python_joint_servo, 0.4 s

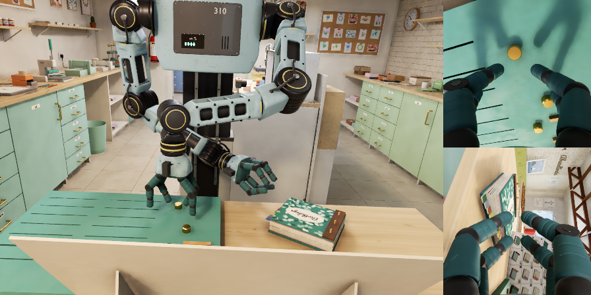R joints -11 3 -62 77 -135 -21 129, 299 187 70, 68 73 -12, 7 10 99, 9, tips 18 -13 131, 19 13 131, -19 13 131, -19 -13 131. L joints 50 2 -83 75 -130 84 146, 398 -59 56, 0 0 -100, 27 96 0, 32, tips 18 24 131, 19 -24 131, -19 -56 131, -19 55 131. Torso joints 833. Base. Camera 1062 40 441, -94 2 -33, 0 100 4
right.servo_j([-0.183, 0.044, -1.074, 1.339, -2.352, -0.372, 2.258])
right.gripper.move(0.009)
right.move_thumb(0.018, -0.013, 0.131)
right.move_index(0.019, 0.013, 0.131)
right.move_middle(-0.019, 0.013, 0.131)
right.move_ring(-0.019, -0.013, 0.131)
left.servo_j([0.873, 0.041, -1.450, 1.305, -2.270, 1.466, 2.551])
left.gripper.move(0.032)
left.move_thumb(0.018, 0.024, 0.131)
left.move_index(0.019, -0.024, 0.131)
left.move_middle(-0.019, -0.056, 0.131)
left.move_ring(-0.019, 0.055, 0.131)
torso.move(0.833)
base.move(0.000, 0.000, 0.000)

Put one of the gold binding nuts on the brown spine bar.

right.gripper.move(0.010)
right.move_index(0.019, 0.012, 0.131)
right.move_middle(-0.019, 0.012, 0.131)
left.servo_j([0.845, 0.050, -1.472, 1.332, -2.294, 1.454, 2.581])
left.move_middle(-0.019, -0.056, 0.132)
